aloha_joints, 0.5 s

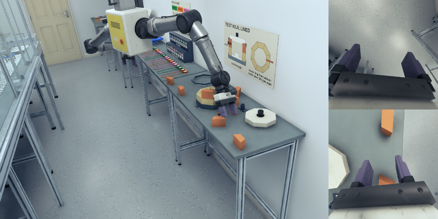R joints -13 107 -72 78 86 -15 -83, 76 -869 966, -15 -50 -85, -99 8 13, 52. L joints -52 44 32 121 52 -81 31, 170 522 882, 0 0 -100, 50 -87 0, 94. Torso joints 447. Base. Camera -732 -1691 1636, 42 77 -48, 84 -53 -12
[-0.910, 0.761, 0.558, 2.105, 0.906, -1.416, 0.547, 1.00, -0.228, 1.870, -1.263, 1.359, 1.500, -0.256, -1.444, 0.55, 0.447, 0.000, 0.000, 0.000]

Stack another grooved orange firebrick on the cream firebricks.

[-0.909, 0.762, 0.558, 2.105, 0.906, -1.416, 0.547, 1.00, -0.219, 1.617, -1.238, 0.886, 1.485, -0.294, -1.358, 0.48, 0.447, 0.000, 0.000, 0.000]
